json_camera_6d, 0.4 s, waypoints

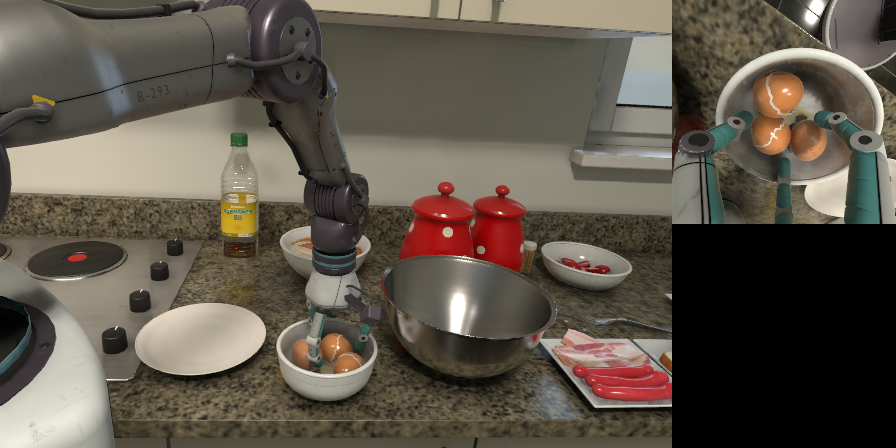R -7 174 693, -3 92 38, -100 -1 -6, 67, tips 0 -41 123, 35 20 123, -35 20 123. Camera 458, 6 -94 -35
{"arm": {"position": [-0.007, 0.174, 0.693], "rotation": [0.053, 0.383, -0.922, -0.998, -0.009, -0.062], "gripper": 0.067, "thumb": [0.000, -0.041, 0.123], "index": [0.035, 0.020, 0.123], "middle": [-0.035, 0.020, 0.123]}}

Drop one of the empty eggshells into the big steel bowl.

{"arm": {"position": [-0.008, 0.191, 0.699], "rotation": [0.053, 0.383, -0.922, -0.998, -0.008, -0.061], "gripper": 0.067, "thumb": [0.000, -0.041, 0.123], "index": [0.035, 0.020, 0.123], "middle": [-0.034, 0.019, 0.123]}}
